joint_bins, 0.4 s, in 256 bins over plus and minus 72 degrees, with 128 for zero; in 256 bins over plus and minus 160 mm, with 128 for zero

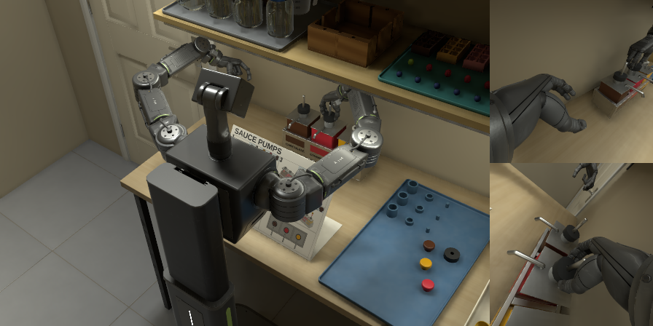R joints 89 16 -81 57 107 -67 -39, 626 -5 200, 0 0 -100, 24 97 0, 39, tips 13 13 104, 20 66 105, 5 64 105, -8 34 54, -18 33 49. L joints 99 66 -100 67 140 -62 -12, 580 359 243, -16 -62 -77, -97 26 0, 49, tips 13 -8 104, 20 -70 106, 5 -70 106, -8 -34 55, -18 -33 50. Torso joints 738. Base. Camera -767 -805 1391, 56 50 -66, 62 -78 -6

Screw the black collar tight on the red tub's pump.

139 137 108 158 99 150 210 76 128 128 128 127 127 128 128 127 129 128 128 127 128 128 126 129 128 128 128 128 127 129 154 128 128 128 128 128 128 128 128 128 128 128 128 128 128 128 125 128 128 128
